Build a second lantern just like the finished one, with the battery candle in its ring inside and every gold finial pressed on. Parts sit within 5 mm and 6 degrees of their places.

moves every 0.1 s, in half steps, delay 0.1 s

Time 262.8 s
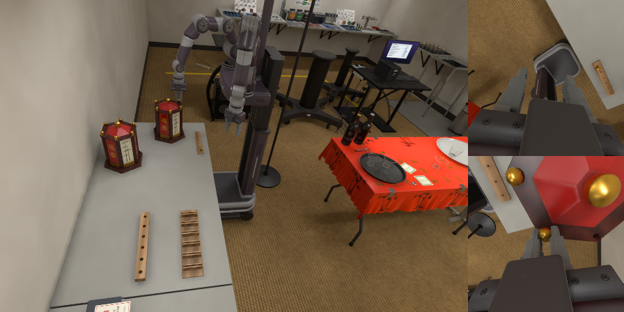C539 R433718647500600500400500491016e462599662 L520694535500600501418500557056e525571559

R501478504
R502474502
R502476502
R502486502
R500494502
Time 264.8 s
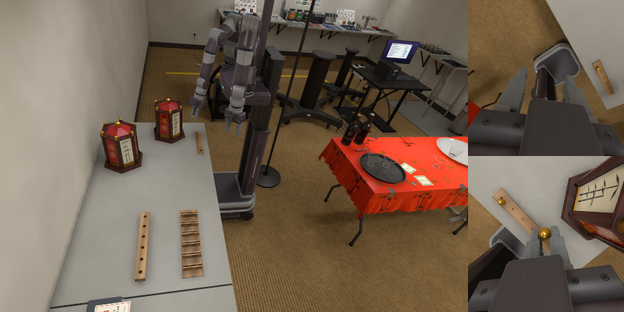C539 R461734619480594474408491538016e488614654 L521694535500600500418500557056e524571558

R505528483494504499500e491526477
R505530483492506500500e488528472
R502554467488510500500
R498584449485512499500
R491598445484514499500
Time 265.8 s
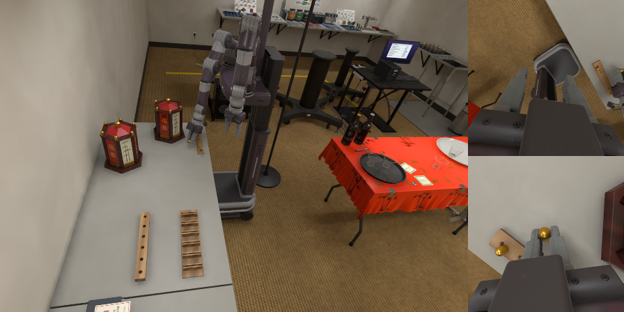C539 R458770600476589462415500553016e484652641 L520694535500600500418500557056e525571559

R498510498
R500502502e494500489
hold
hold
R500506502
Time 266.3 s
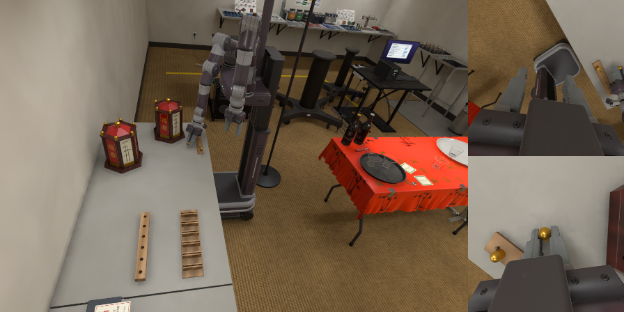C539 R458771599476589462415500553016e483653640 L521694535500600501418500557056e525571559

R500512502
R500514502e496514493 Le499500496
R500512502
R500508502
R500500502500500500516
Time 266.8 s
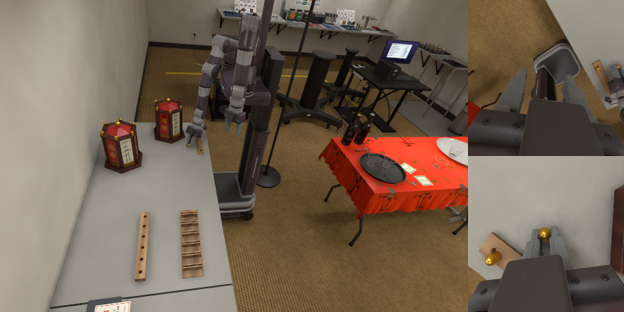C539 R458774599476589462415500553016e482656639 L521694535500600500418500557056e524571558

hold
hold
hold
hold
hold
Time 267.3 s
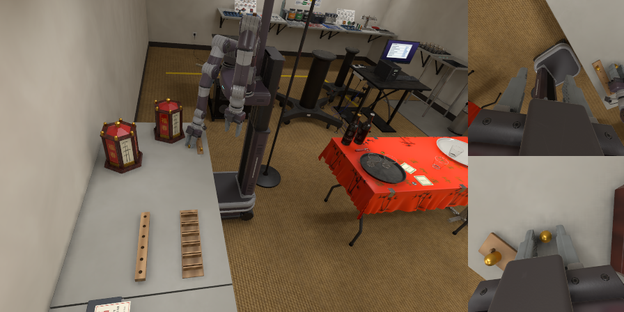C539 R458774599476589462415500553032e482656639 L521694535500600500418500557056e524571559

R500498502509500494500
R500496502518500488500
R503496504525500483500
R502498502531500480500
R503498504531500482500
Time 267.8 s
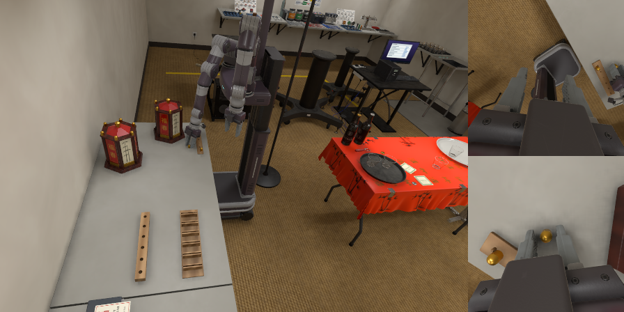C539 R458774600487597479415500553032e480654635 L521694535500600500418500557056e524571559

R503498504531500482500
R503500504527500482500
R503500504520500486500
R501498504511500492500
R500498502
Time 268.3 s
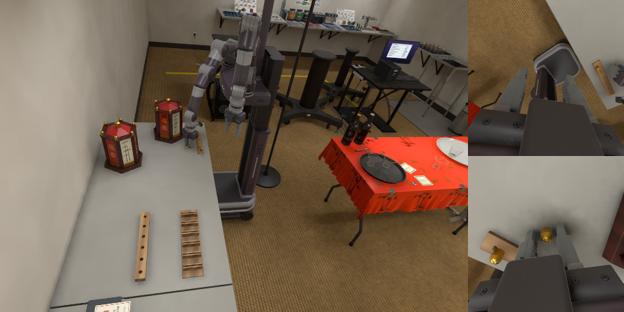C539 R458774600500600500415500553032e478658632 L520694535500600500418500557056e524571559

hold
R502500502500500500468
hold
R500498502
hold
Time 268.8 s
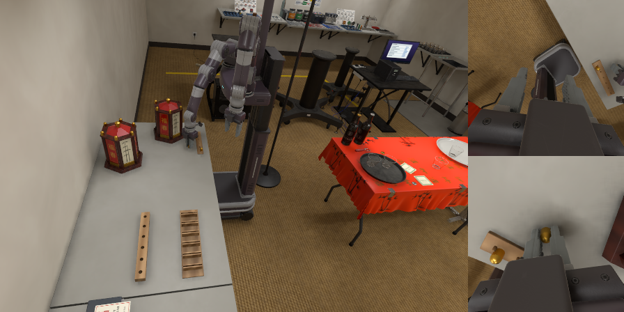C539 R458774600500600500415500553016e478658632 L520694535500600500418500557056e524571559

hold
hold
R503480504
R503456505
R507426513
R513402522
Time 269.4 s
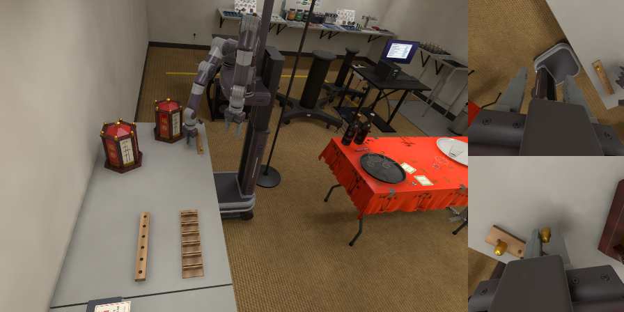C539 R459766601500600499415500553016e478648632 L520694535500600501418500557056e524571559

R517388533502500500500
R519386543
R515386554
R506390562
R492396571
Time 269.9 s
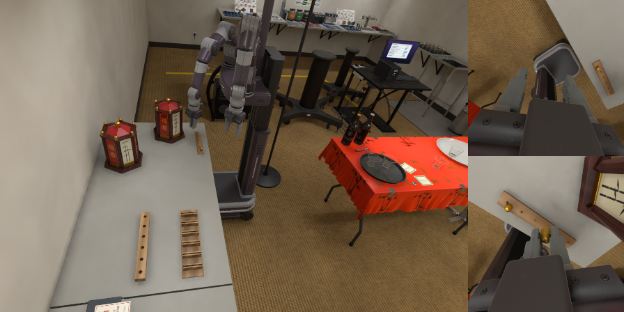C539 R462735613499600499415500553016e480615640 L521694535500600501418499557056e524571558

R478402576
R462410577
R450420577
R432440581
R418462581
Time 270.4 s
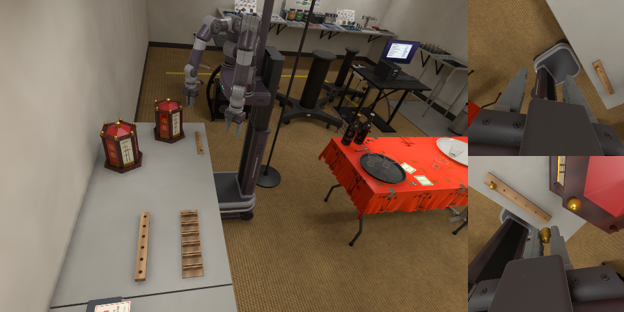C539 R451713633500600499415501553016e477595657 L521694535500600501418499557056e524571558

R419480575
R429490563
R448498545
R469502529
R487502515
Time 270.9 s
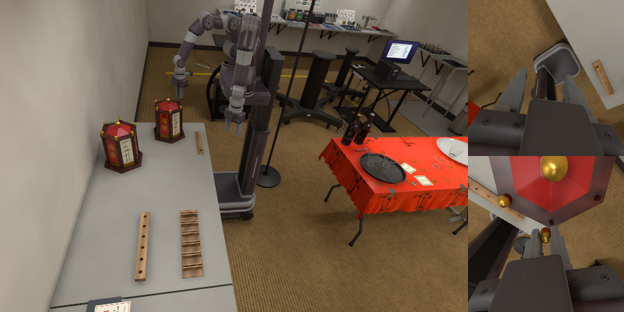C539 R434711647501600500415501553016e469596666 L520694535500600500418500557056e525571558

hold
R500498502
hold
hold
hold
R500514502
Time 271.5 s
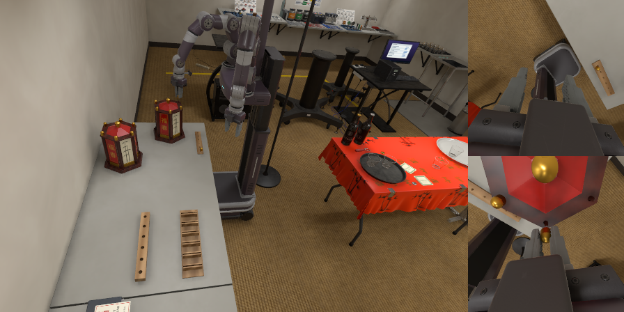C539 R434711647500600500415500553016e469596666 L520694535500600500418500557056e524571558

R500528502
R500530502
R501526504
R500524502
R500522502
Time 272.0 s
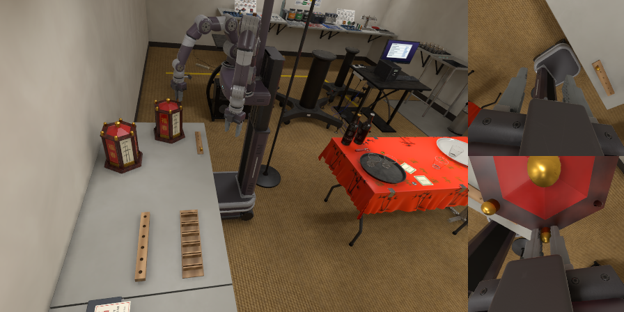C539 R433718647500600500415500553016e465601664 L520694535500600500418500557056e524571558

R503518504
R503520504
R503520504
hold
hold
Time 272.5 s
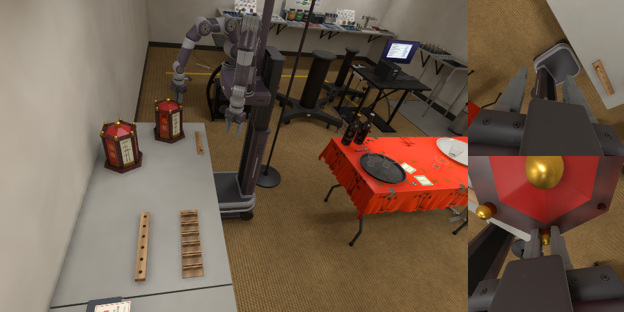C539 R434720647500600500415500553016e465603664 L521694535500600500418499557056e524571558

hold
R503508504
R501504504
R501498504
R501492504
hold
R502492502
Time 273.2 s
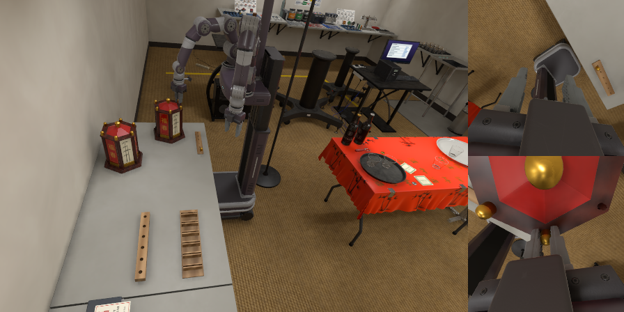C539 R433720647500600500415500553016e465602664 L520694535500600501418500557056e524571558

hold
hold
hold
R501500504
R501504504500500500516
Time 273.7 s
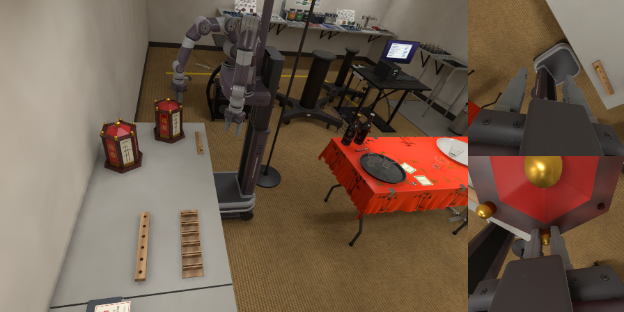C539 R433720647500600500415500553016e465602664 L520694535500600500418500557056e524571558

hold
hold
hold
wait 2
R504480501
R510462498
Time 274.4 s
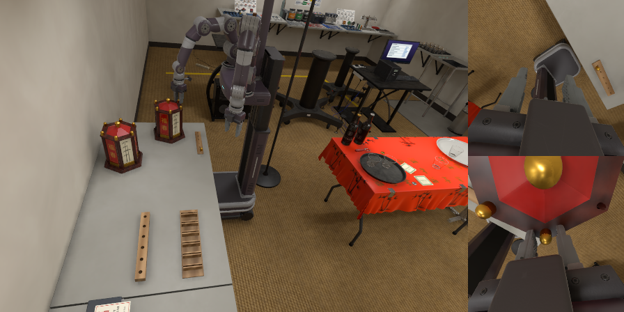C539 R434720648500600500415500553032e466601664 L520694535500600501418500557056e524571558

R526458487
R546462473500498500500
R572478451500494500500
R591500433500492498500
R593528422500492498500e543518449 Le500500498
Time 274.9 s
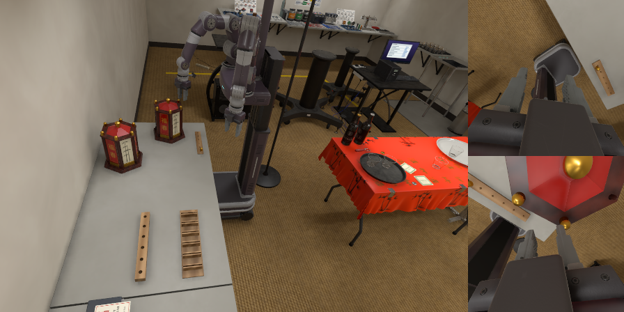C539 R446711639499600500414499550032e476594659 L521694535500600500418500557056e524571558

R584552422500492498500
R569576427500490498500
R558592431498492498500
R554598432498492498500
R551600431496492499500
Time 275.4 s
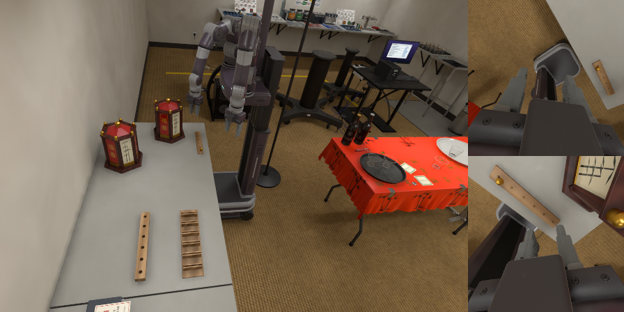C539 R465730618499600502410499544032e482612641 L521694535500600500418500557056e524570558

R547600429496494499500
R545600428498494498500
R539594429
R534586434496496501500
R523566451
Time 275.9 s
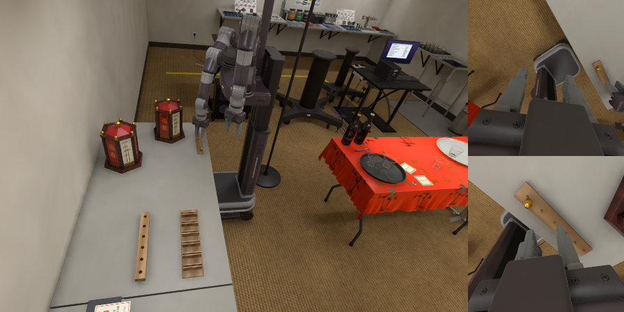C539 R476756599500600502408499539032e489639627 L521694535500600500418500557056e524570558

R514544469496498501500
R507522486
R504508497
hold
hold
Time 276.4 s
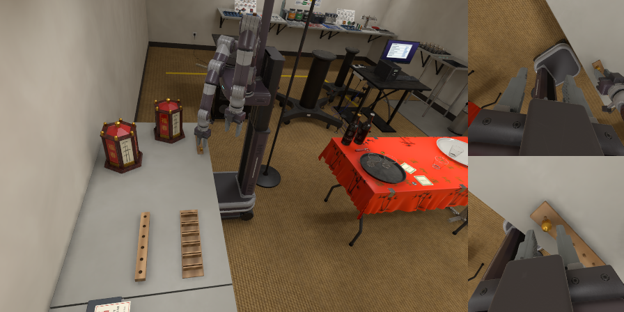C539 R479765593499600500407499538032e491647625 L521694535500600500418500557056e524570558

hold
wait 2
R498500502
hold
R500498500
hold
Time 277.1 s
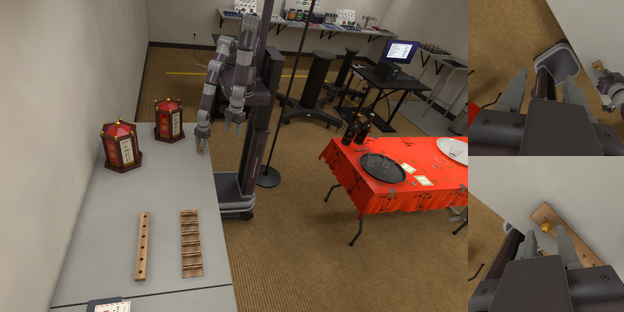C539 R478765593500600500407500538032e491647625 L521694535500600500418500557056e524570558

hold
hold
Re495494487
Re491488477
Re491488477
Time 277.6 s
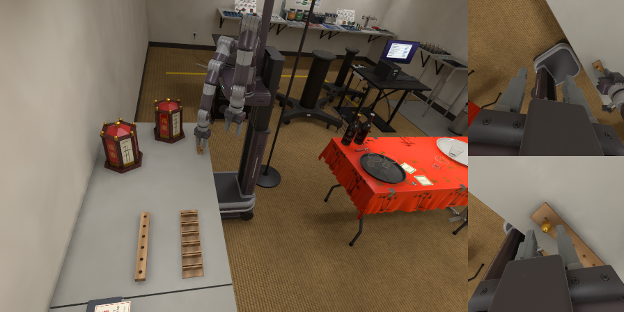C539 R479765592500600500407500538032e490645623 L521694535500600500418500557056e524571559

Re492490479
R500504502e492498481 Le500502498
R499520504
R499532504
R500534502
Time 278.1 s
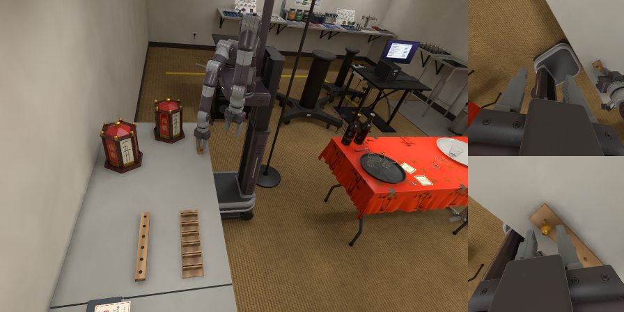C539 R478769593500600500407500538032e488648619 L521694535500600500418500557056e524571559

R500526502
R501514504
hold
hold
R500498502500500500468
hold
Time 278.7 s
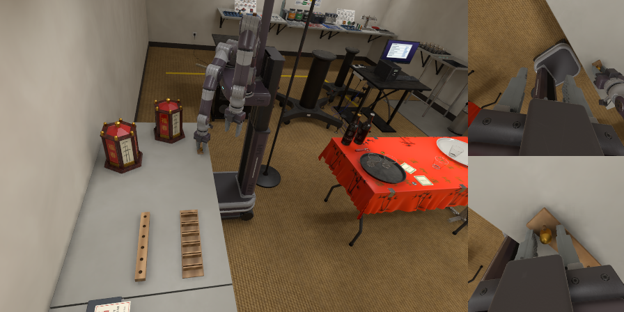C539 R478773593500600500407500538032e488652620 L521694535500600500418500557056e524571559

hold
hold
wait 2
R498480502
R497460505
R489438514
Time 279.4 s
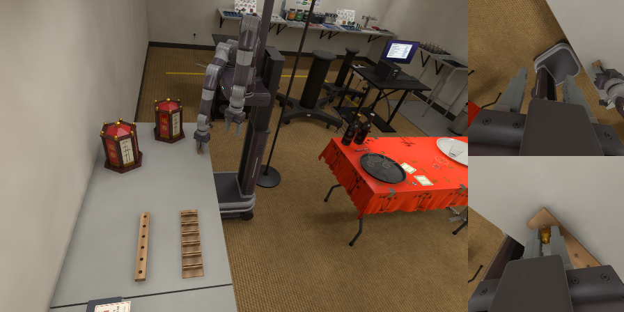C539 R478770593500600500407500538017e488647620 L521694535500600501418500557056e524571559

R478420523
R465406538
R454398548
R451392552
R452392554
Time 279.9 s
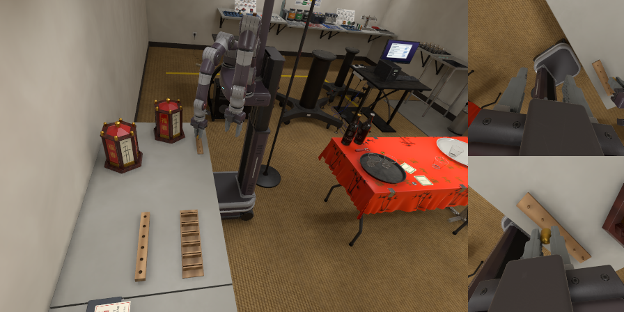C539 R468743603500600499407500538017e480621626 L520694535500600501418499557056e524571559

R454392554
R454392556
R452396558
R447402561
R437424572
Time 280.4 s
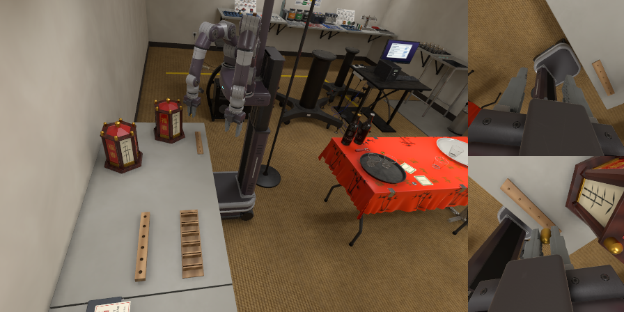C539 R456717616500600499407500538017e475595643 L521694535500600501418499557056e524571559

R427452582
R417474588
R408488590
R401496587
R400500581
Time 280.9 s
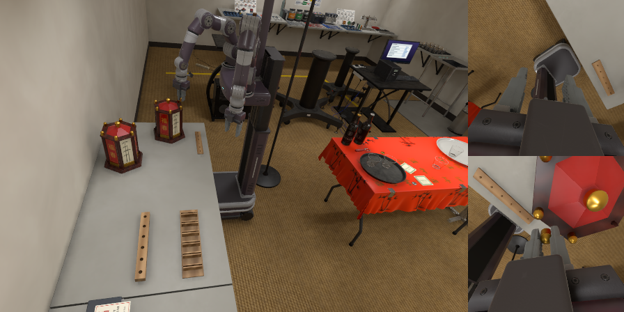C539 R435708638501600499407501538017e463592659 L520694535500600501418499557056e525571559

R407506567
R419510553
R442512534
R465512519
R485506509
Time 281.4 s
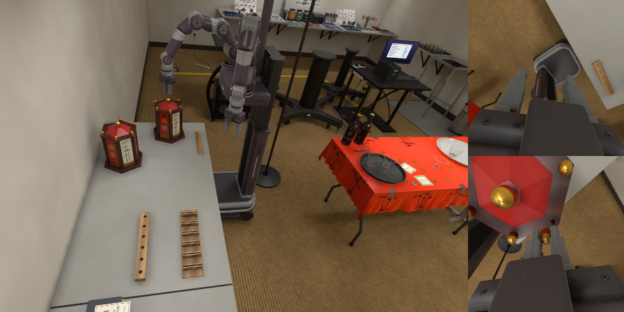C539 R414711651501600500407501538017e453598667 L520694535500600500418500557056e525571559

R499500504
hold
hold
R500514502
R501528504
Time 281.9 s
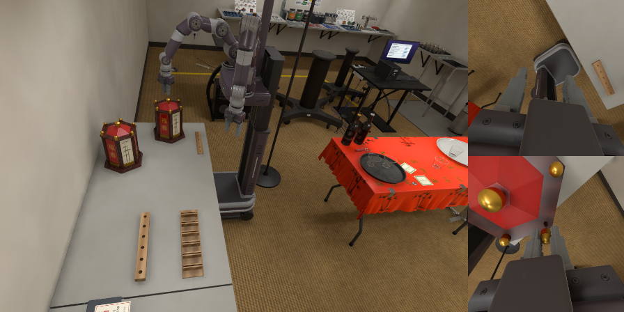C539 R413711651500600500407500538017e452600666 L520694535500600500418500557056e525571559

R501530504
R503526504
R502522502
R502520502
R500518502
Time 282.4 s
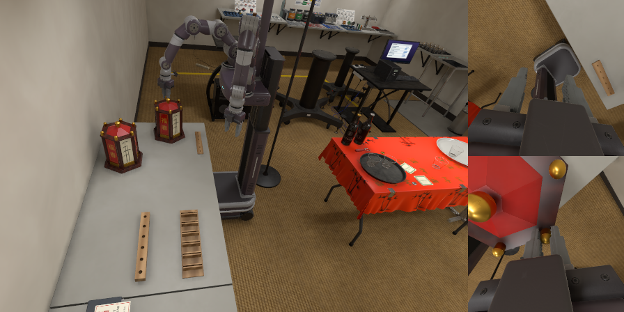C539 R413719652500600500407500538017e450605666 L520694535500600500418500557056e525571559

R503520504
R505522505
R503518504500500500500
hold
hold
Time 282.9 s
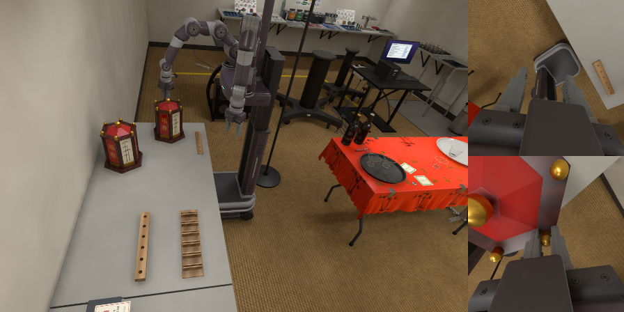C539 R413721651499600500407499537017e450606666 L521694535500600500418499557056e524571558

R503508504
R503502504
R501496504
R501492504
R503490504
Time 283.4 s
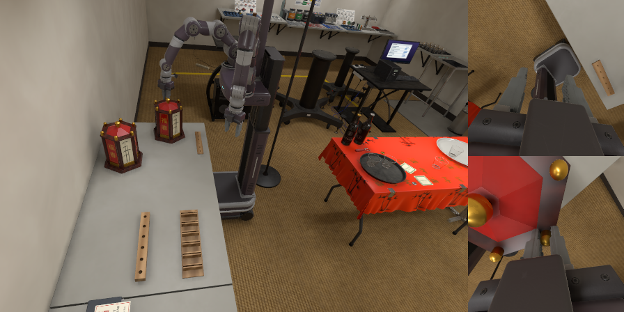C539 R412720652500600500407500538017e450605666 L520694535500600501418500557056e525571559

hold
hold
hold
R500498502
R500502502500500500515
hold
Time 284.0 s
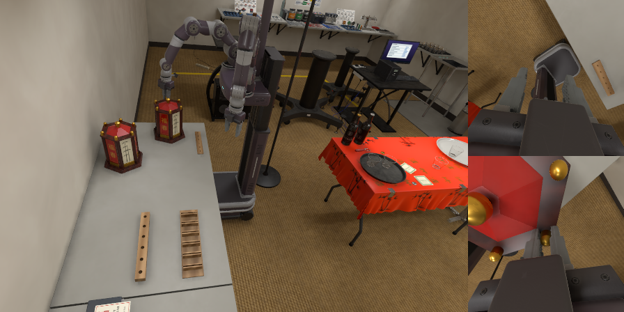C539 R413720652500600500407500538019e450605666 L520694535500600500418500557056e525571559

hold
hold
hold
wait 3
R505498503
hold
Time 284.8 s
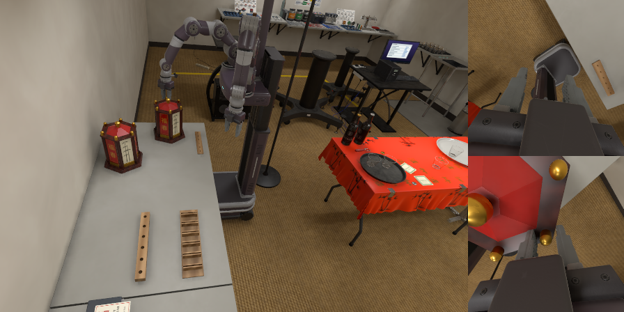C539 R413720652500600500407500538032e450605666 L520694535500600501418500557056e525571559

hold
hold
R500480502
R502456502
R505432503
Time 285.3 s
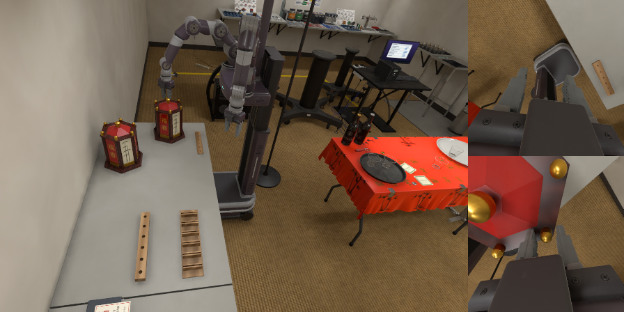C539 R413716652499600500407499538032e452602666 L520694535500600501418500557056e525571559

R509420506
R525422511
R544430518
R560436525
R564440526
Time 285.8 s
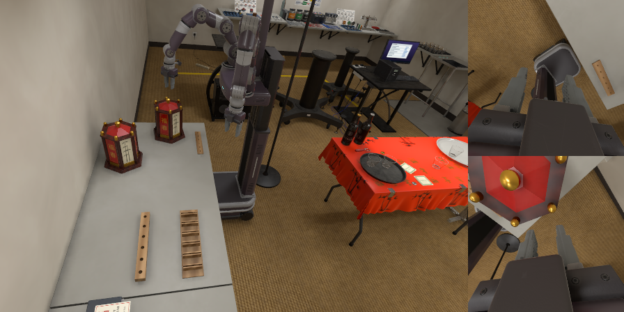C539 R421696655499600500407499538032e463585671 L520694535500600501418500557056e524571558

R553454522
R536470515
R518486509
R507496505
hold
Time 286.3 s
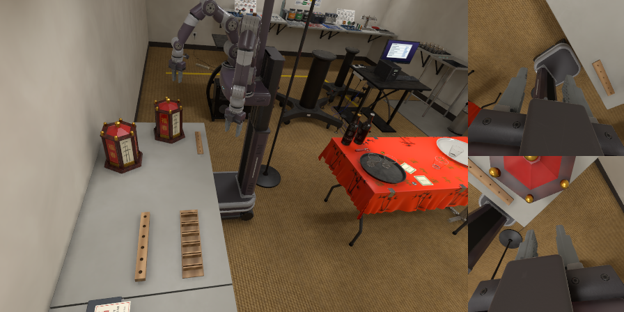C539 R429689658499600500407499538032e471578673 L521694535500600500418500557056e525571559

hold
hold
hold
hold
hold
hold
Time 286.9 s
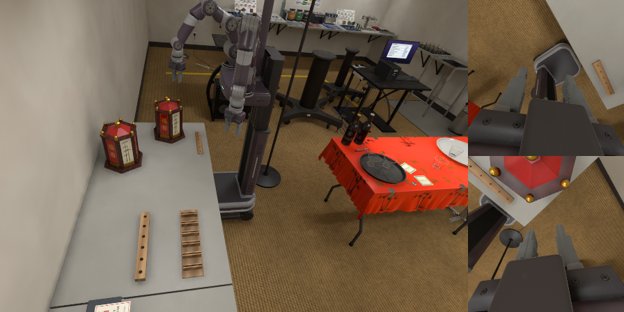C539 R429689658500600500407500538032e471578673 L521694535500600500418500557056e525571559

hold
hold
hold
hold
hold
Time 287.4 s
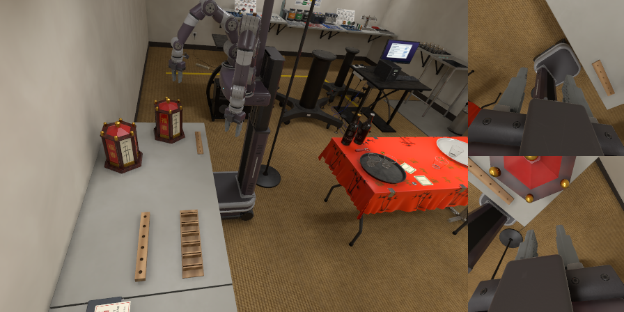C539 R429689658500600500407500538032e471578673 L520694535500600500418500557056e525571559

done
